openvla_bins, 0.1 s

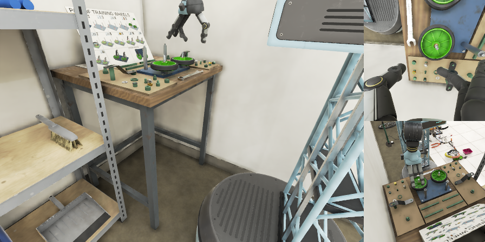R 54 -415 871, 8 82 56, -85 -23 47, 76, tips 0 -59 176, 30 125 157, 0 41 171, -30 125 157. Base. Camera 1012, 3 -87 -49

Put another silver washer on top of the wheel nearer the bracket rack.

130 128 130 128 141 131 100 128 130 128 128 128 128 128 125 128 128 128 128 128 128 128
